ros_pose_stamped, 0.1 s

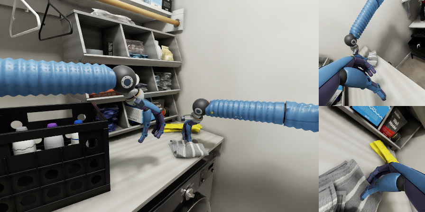R 865 6 19, -13 -4 -99, 95 27 -13, 33, tips 15 18 144, 23 67 142, 6 65 142, -10 64 137. L 581 211 173, 0 0 -100, -64 77 0, 58, tips 15 -5 144, 23 -78 142, 6 -78 142, -10 -79 138. Camera 26 175 432, 97 1 -24, 2 -100 5
right_pose: {position: {x: 0.8645, y: 0.0056, z: 0.0188}, orientation: {x: -0.603, y: -0.795, z: 0.054, w: 0.041}}
right_gripper: {position: 0.0329}
right_thumb: {thumb_x: 0.0149, thumb_y: 0.0177, thumb_z: 0.1444}
right_index: {index_x: 0.0227, index_y: 0.0666, index_z: 0.1418}
right_middle: {middle_x: 0.0059, middle_y: 0.0647, middle_z: 0.1419}
right_ring: {ring_x: -0.0105, ring_y: 0.0639, ring_z: 0.1374}
left_pose: {position: {x: 0.5809, y: 0.2108, z: 0.1726}, orientation: {x: -0.340, y: 0.940, z: 0.001, w: 0.001}}
left_gripper: {position: 0.0583}
left_thumb: {thumb_x: 0.0150, thumb_y: -0.0045, thumb_z: 0.1436}
left_index: {index_x: 0.0229, index_y: -0.0778, index_z: 0.1425}
left_middle: {middle_x: 0.0060, middle_y: -0.0778, middle_z: 0.1420}
left_ring: {ring_x: -0.0105, ring_y: -0.0786, ring_z: 0.1376}

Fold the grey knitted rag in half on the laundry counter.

right_pose: {position: {x: 0.8604, y: 0.0050, z: 0.0180}, orientation: {x: -0.602, y: -0.795, z: 0.058, w: 0.046}}
right_gripper: {position: 0.0244}
right_thumb: {thumb_x: 0.0149, thumb_y: 0.0227, thumb_z: 0.1444}
right_index: {index_x: 0.0227, index_y: 0.0626, index_z: 0.1418}
right_middle: {middle_x: 0.0059, middle_y: 0.0597, middle_z: 0.1419}
right_ring: {ring_x: -0.0105, ring_y: 0.0589, ring_z: 0.1374}
left_pose: {position: {x: 0.5812, y: 0.2107, z: 0.1726}, orientation: {x: -0.340, y: 0.940, z: 0.001, w: 0.001}}
left_gripper: {position: 0.0581}
left_thumb: {thumb_x: 0.0151, thumb_y: -0.0050, thumb_z: 0.1434}
left_index: {index_x: 0.0229, index_y: -0.0775, index_z: 0.1426}
left_middle: {middle_x: 0.0060, middle_y: -0.0779, middle_z: 0.1420}
left_ring: {ring_x: -0.0104, ring_y: -0.0790, ring_z: 0.1379}
